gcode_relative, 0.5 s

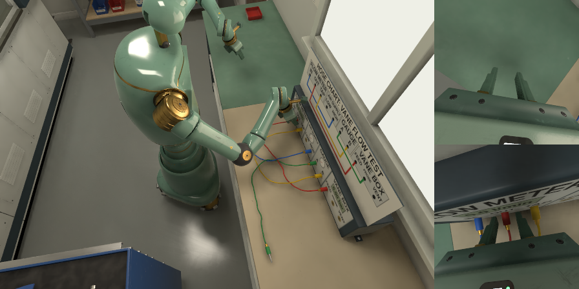R 598 -131 878, 50 1 -87, 1 -100 -1, 38. L 413 282 969, 38 18 -91, 42 -91 0, 38. Base. Camera 201 -803 1813, 1 54 -84, 99 -14 -8

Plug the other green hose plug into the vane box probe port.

T1 G91 G1 X-24.0 Y-11.6 Z11.6 A-0.7 B-0.1 C-0.5 S38.2
